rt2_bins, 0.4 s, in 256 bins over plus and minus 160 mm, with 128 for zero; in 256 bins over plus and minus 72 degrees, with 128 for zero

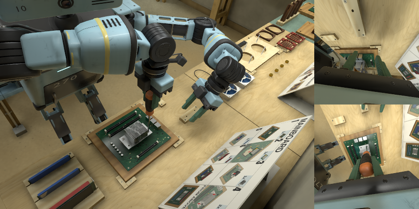R 445 79 206, -1 -1 -100, 100 -1 -1, 29. L 501 226 93, -19 -50 -85, 94 -35 0, 53. Base. Camera 779 -249 721, -45 49 -75, 66 74 8

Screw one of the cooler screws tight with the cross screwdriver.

0 128 128 132 128 128 149 255 128 128 128 128 128 128 133 128 128 128
